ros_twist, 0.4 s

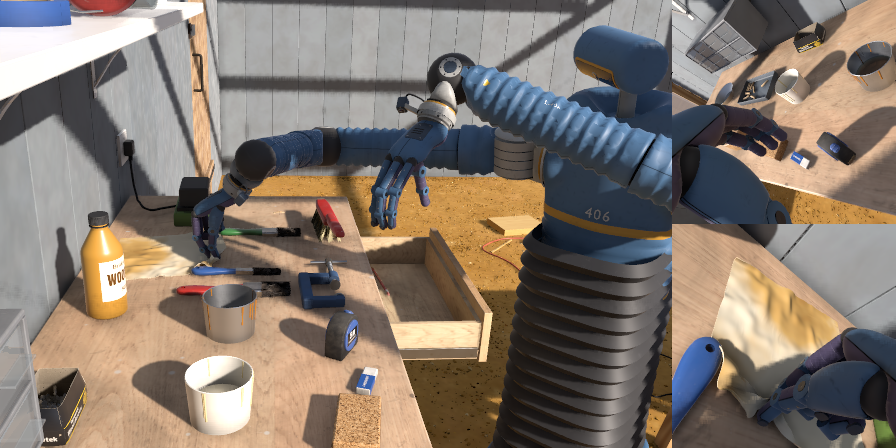R 766 -607 175, -2 3 -100, 49 -87 -4, 0, tips 16 38 144, 14 52 143, 7 36 77, -9 33 62. L 741 -139 386, 0 0 -100, -100 0 0, 116, tips 15 27 139, 23 -111 142, 6 -111 142, -10 -112 137. Camera 1622 431 742, -73 -59 -35, -64 77 3

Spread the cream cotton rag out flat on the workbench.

right_twist: {linear: {x: 0.009, y: -0.014, z: 0.025}, angular: {x: 0.02, y: 0.01, z: -0.04}}
right_gripper: {position: 0.000}
right_thumb: {thumb_x: 0.000, thumb_y: 0.000, thumb_z: 0.000}
right_index: {index_x: 0.000, index_y: 0.000, index_z: 0.000}
right_middle: {middle_x: 0.000, middle_y: 0.000, middle_z: 0.000}
right_ring: {ring_x: 0.000, ring_y: 0.002, ring_z: -0.007}
left_twist: {linear: {x: 0.000, y: 0.000, z: 0.000}, angular: {x: 0.00, y: 0.00, z: 0.00}}
left_gripper: {position: 0.116}
left_thumb: {thumb_x: 0.000, thumb_y: 0.000, thumb_z: 0.000}
left_index: {index_x: 0.000, index_y: 0.000, index_z: 0.000}
left_middle: {middle_x: 0.000, middle_y: 0.000, middle_z: 0.000}
left_ring: {ring_x: 0.000, ring_y: 0.000, ring_z: 0.000}
